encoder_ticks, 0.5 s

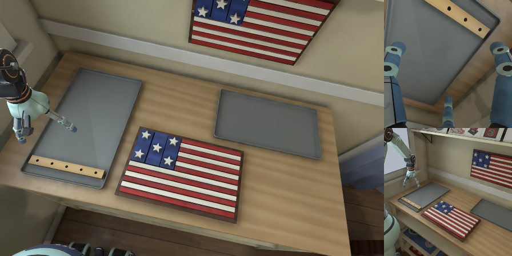R joints -16 23 112 -2 41 -69, 438 122 998, 1 0 -100, 7 100 0, 142, tips 0 -82 146, 71 41 147, -71 41 147. Torso joints 320. Base. Camera 160 -308 1647, 47 -3 -88, 14 -99 10
1871,2310,3320,2030,2512,1258,142,0,-82,146,71,41,147,-71,41,147,320,0,0,2048

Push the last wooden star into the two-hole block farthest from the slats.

1870,2309,3320,2030,2518,1257,142,0,-82,147,71,41,147,-71,41,147,319,0,0,2048
